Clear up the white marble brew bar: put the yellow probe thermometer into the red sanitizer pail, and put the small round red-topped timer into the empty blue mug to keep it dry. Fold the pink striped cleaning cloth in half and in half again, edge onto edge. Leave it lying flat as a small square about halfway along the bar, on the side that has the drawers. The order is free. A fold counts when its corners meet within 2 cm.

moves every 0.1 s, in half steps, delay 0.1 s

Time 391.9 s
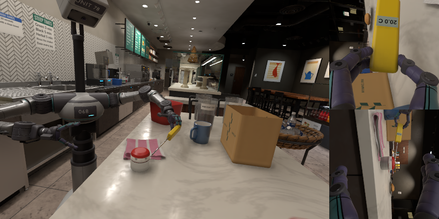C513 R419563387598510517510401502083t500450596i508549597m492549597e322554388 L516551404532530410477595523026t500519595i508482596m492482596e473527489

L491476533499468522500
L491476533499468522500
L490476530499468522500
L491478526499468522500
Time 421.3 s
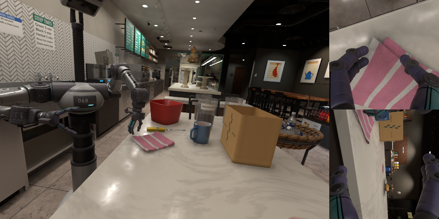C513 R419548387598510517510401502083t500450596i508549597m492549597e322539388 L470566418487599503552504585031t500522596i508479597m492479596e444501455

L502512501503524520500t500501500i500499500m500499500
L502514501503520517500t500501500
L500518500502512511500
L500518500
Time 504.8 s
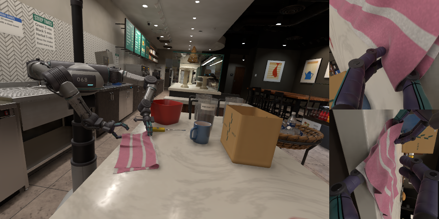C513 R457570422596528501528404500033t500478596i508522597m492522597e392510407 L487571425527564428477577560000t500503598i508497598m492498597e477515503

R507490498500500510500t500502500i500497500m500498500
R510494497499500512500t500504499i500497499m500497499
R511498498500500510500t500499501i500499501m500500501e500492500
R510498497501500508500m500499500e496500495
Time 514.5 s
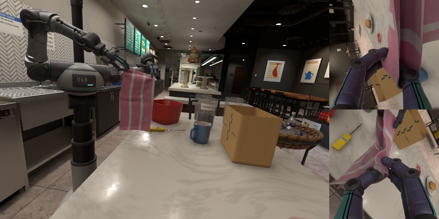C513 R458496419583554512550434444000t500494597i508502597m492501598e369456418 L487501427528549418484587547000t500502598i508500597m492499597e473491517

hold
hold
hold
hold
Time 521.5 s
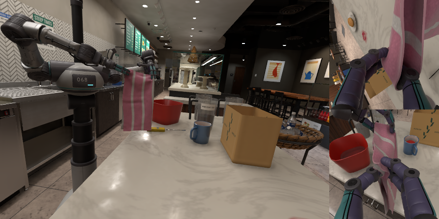C513 R457499426587534536538501407000t500495597i508502597m492501598e367470400 L486503434525564427479577561000t500502598i508500597m492499597e472490519

hold
hold
R500508497 L500508497
R500516493 L500518493
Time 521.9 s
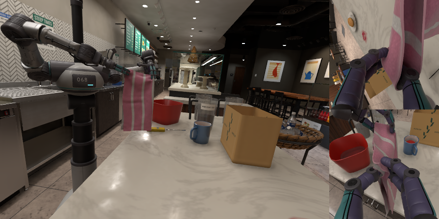C513 R457499426587534536538501407000t500495597i508502597m492501598e367470400 L486503434525564427479577561000t500502598i508500597m492499597e472490519

R503526490 L501526491
R502530487 L504532488
R503532482 L503532482
R505530476 L503528475
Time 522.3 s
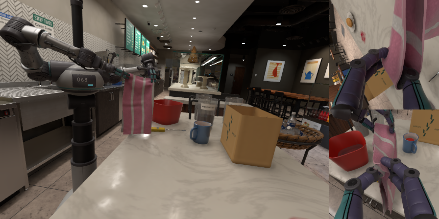C513 R457504424587534536538501407000t500495597i508502597m492501598e368474397 L487508432525564427479577561000t500502598i508500597m492499597e473491518

R505526469 L505524469
R507522463 L507522463e508498466
R507518460 L508520461
R508516459 L510518460
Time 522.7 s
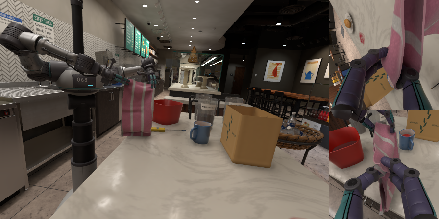C513 R459511417587534536538501407000t500495597i508502597m492501598e369480394 L488515425525564428479577561000t500502598i508500597m492499597e475490510

R509514457 L509512457
R510510455 L509508457
R510506455 L510506455
R511502454 L510504453
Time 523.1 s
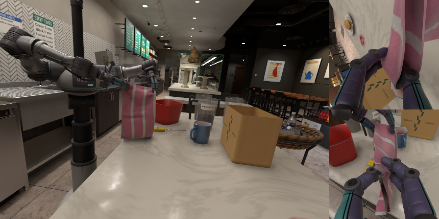C513 R461513408587534536538501407000t500495597i508502597m492501598e371483394 L491517416525564428479577561000t500502598i508500597m492499597e475488501

R510502453 L510502453
R510502453 L510502453
R508502461 L510502460
R507502470 L507500470
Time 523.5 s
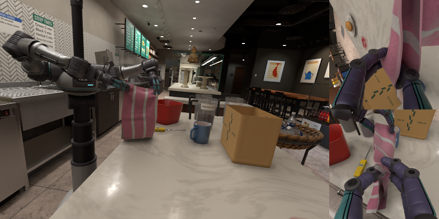C513 R464514398587534536538501407000t500495597i508502597m492501598e374486394 L493518406525564428479577561000t500502598i508500597m492499597e474488491

R505500484 L503500485
L501498496
hold
hold
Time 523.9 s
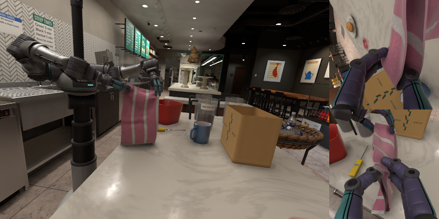C513 R465514395587535536538501407000t500495597i508502597m492501598e375487395 L494518403525564428479577561000t500502598i508500597m492499597e474488488

hold
hold
hold
L500500500
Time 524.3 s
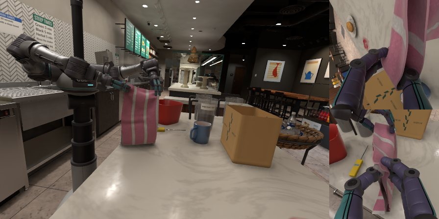C513 R465514395587534536538501407000t500495597i508502597m492501598e375487395 L494518403525564427479577561000t500502598i508500597m492499597e474488488

hold
hold
hold
hold
R501510491495506496500 L501510491497498498500
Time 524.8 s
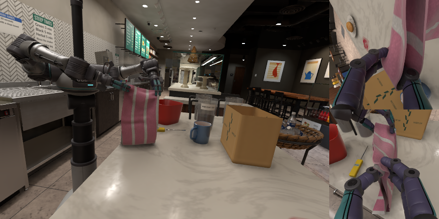C513 R465514395587534536538501407000t500495597i508502597m492501598e375487395 L494518403525564427479577561000t500502598i508500597m492499597e474488488

R503522482491512491500 L503520482492494497500
R506530475487516488500 L506530475488490496500
R507534470483518485500 L508534469486488495500
R508532469483520485500 L506532468486490495500
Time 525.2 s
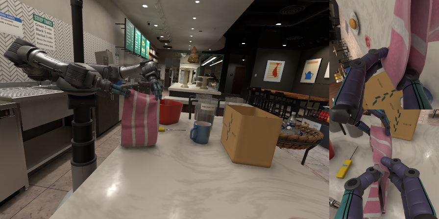C513 R466520390593530523527490404000t500495597i508502597m492501598e374494392 L495524397531558425478582554000t500502598i508500597m492499597e474490484

R506526468487520488500 L506526468486490495500m500513493
R508522466491516491500 L506520468489492495500
R508516466496512495500 L508516466491496496500
R509510464500510497500 L508512461492496497500
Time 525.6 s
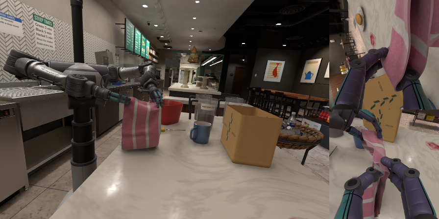C513 R468525382597524510515482403000t500495597i508502597m492501598e374502391 L497529390537551422479586546000t500502598i508500597m492499597e472495477

R508506461501510498500 L508508461492496497500
R508506461501510498500 L507504463494496495500
R508502466500508500500 L508502466495496496500
R508502471500508500500 L507502473494496498500
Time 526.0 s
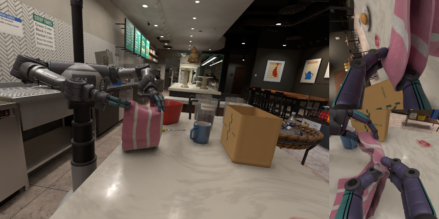C513 R470526374597523504508482402000t500495597i508502597m492501598e378504393 L499530382541546421479589541000t500502598i508500597m492499597e469498469

R507502478500506497500 L505502479494498498500
R504500488500504497500
R501498496500502500500 L501498496
L500498500
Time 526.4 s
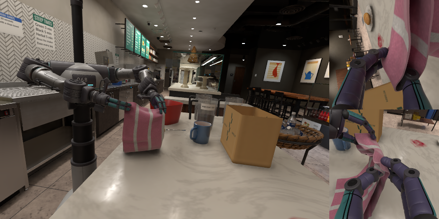C513 R471526371597523501505482402000t500495597i508502597m492501598e380505395 L500530379542544420480590539000t500502598i508499597m492499597e467500466

hold
hold
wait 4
R498508499490500503500 L500508497
R500518497482502504500 L499518494498500499500
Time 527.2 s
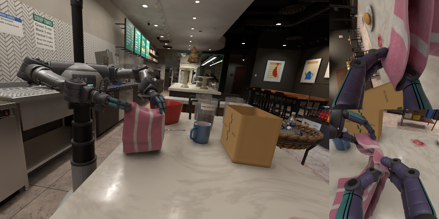C513 R471526371597523500505482402000t500495597i508502597m492501598e380505395 L500530379542544420480590539000t500502598i508499597m492499597e467500465

R499526494474504508500 L499528492497498498500
R499532494470504510500 L501534491497498498500
R499534494467504511500 L500538490497498498500
R500534493467504511500 L500540490495498496500
